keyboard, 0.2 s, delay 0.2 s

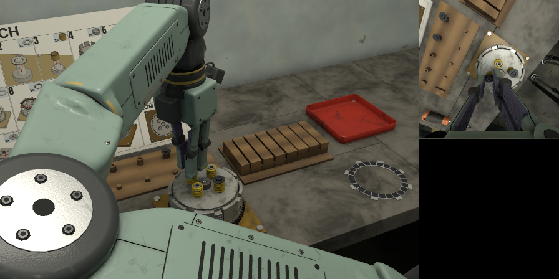R -44 419 546, 1 100 0, 79 0 -62, 16. Base. Camera 538, -1 57 82, 100 3 0

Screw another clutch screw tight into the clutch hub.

> q23
